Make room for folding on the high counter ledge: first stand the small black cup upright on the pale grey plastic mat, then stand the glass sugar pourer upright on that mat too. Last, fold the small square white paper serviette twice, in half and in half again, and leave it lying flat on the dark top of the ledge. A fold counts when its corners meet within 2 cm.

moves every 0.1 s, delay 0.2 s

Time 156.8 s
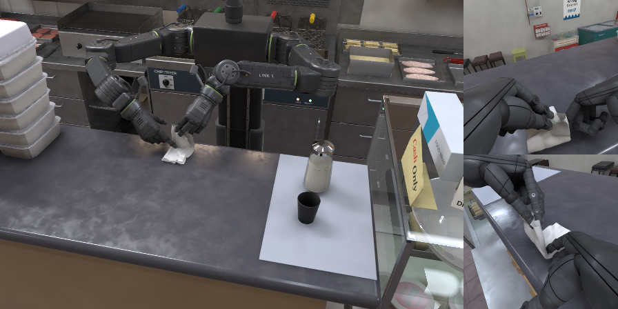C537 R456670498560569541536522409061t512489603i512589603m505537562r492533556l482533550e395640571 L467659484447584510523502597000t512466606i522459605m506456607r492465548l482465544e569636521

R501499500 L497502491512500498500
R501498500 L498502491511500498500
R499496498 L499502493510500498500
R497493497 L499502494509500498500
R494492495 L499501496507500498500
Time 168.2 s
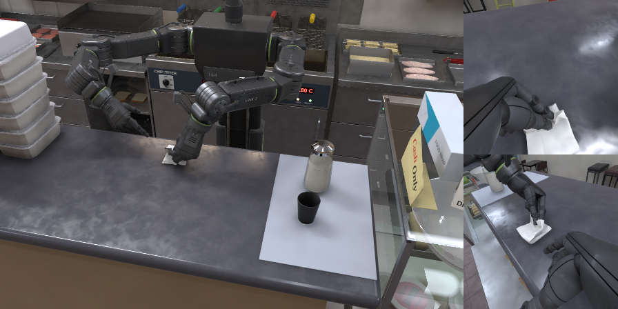C537 R437662500560569541536522409061t512489603i512589603m505537562r492533556l482533550e391638577 L463669472456574551520453586000t512466606i522459605m507456607r492465548l482465544e543638521

L502499502
hold
L503499503
hold
hold
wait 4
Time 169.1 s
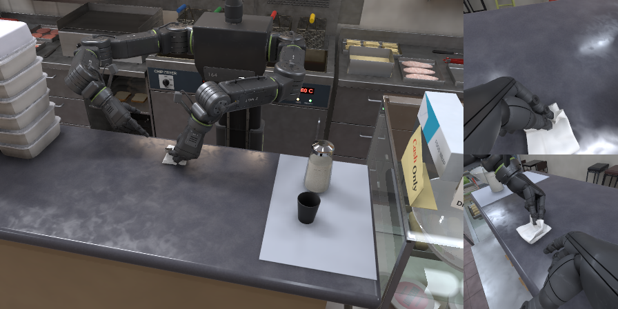C537 R437662500560569541536522409061t512489603i512589603m505537562r492533556l482533550e391638577 L463669472456574551520453586000t512466606i522459605m507456607r492465548l482465544e544638521

hold
L501498501498500500500t501487496
L501498500496500501500t501493498i498501500m499502498r500500502l501501502
L501497499493500501500t500503498i499493500m499495498r500501503l500501502
L501497498491500502500t500508498i500489500m499491498r500501507l500501504
Lt501510499i499488500m499491499
Li499492500
L502499501498500501500t500503500i499497500l500501503
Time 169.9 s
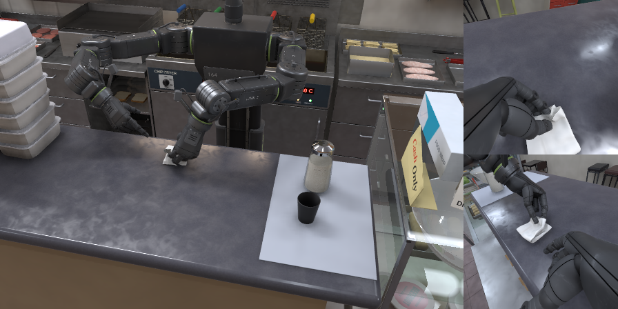C537 R437662500560569541536522409061t512489603i512589603m505537562r492533556l482533550e391638577 L463668471455578544521461590010t513472604i521449605m505448605r492466554l482466547e546638520

hold
hold
hold
L501499499494500501500
L501500495489500503500
L500500493484500504500
